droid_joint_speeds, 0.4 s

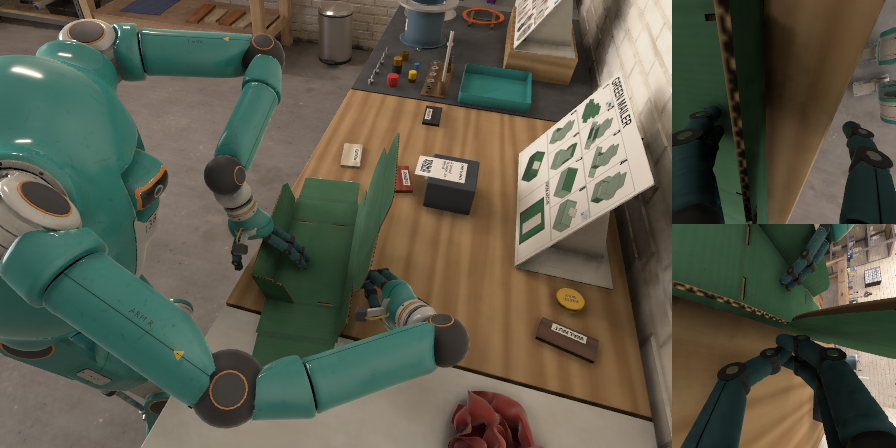R joints 63 49 -30 58 120 -94 -81, 530 -191 56, -24 85 -47, 8 49 87, 0, tips 0 0 142, 12 0 145, -12 -1 144. L joints 104 27 -94 118 -119 76 -79, 354 -50 -6, 26 -8 -96, -91 31 -27, 126, tips 0 75 145, 12 -76 146, -12 -76 146. Torso joints 432. Base. Camera 363 -716 742, 14 70 -70, 98 -18 1

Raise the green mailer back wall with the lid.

[0.13, -0.07, -0.05, -0.28, -0.03, -0.14, -0.04, 1.00, 0.000, -0.005, 0.002, 0.000, 0.004, 0.002, 0.000, 0.000, 0.000, 0.00, 0.01, 0.00, 0.01, 0.01, -0.01, -0.02, 0.05, 0.000, 0.000, 0.000, 0.000, 0.007, 0.001, 0.000, 0.004, 0.001, 0.000, 0.000, 0.000, 0.000]
